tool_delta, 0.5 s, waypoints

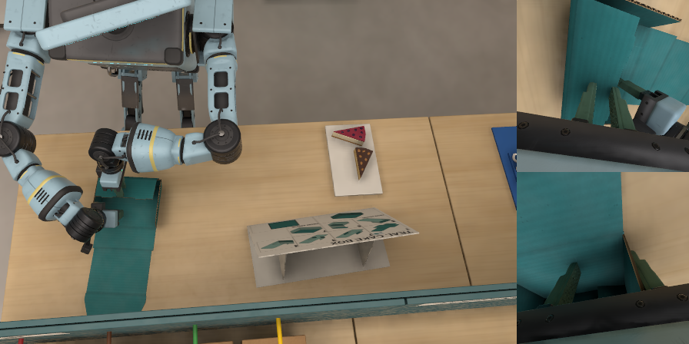R -403 1333 389, 0 91 42, -100 -1 1, 69. L -351 1256 442, -1 97 -23, -3 -23 -97, 20. Base. Camera 2090, 5 93 37, 100 -5 0

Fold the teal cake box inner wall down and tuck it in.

R504501512497500502501 L501496508511500500492 B500500500
